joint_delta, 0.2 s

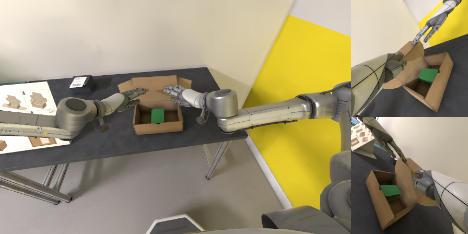R joints 60 67 -84 132 3 -44 83, 573 -102 1006, 31 22 -92, 75 54 38, 40, tips 30 104 102, 29 155 104, 5 166 110, -20 156 106. L joints 83 70 -112 124 -19 -28 112, 582 115 1007, 29 -25 -92, -70 60 -38, 37, tips 31 -105 101, 29 -154 105, 5 -163 114, -18 -153 110. Torso joints 756. Base. Camera 133 -12 1453, 66 -10 -75, -15 -99 0

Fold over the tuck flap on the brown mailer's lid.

R492556513521502538499499t500500500i501500500m500500499r500500499 L503554504506476546513501t500500500m500496495r499497496 B500500500
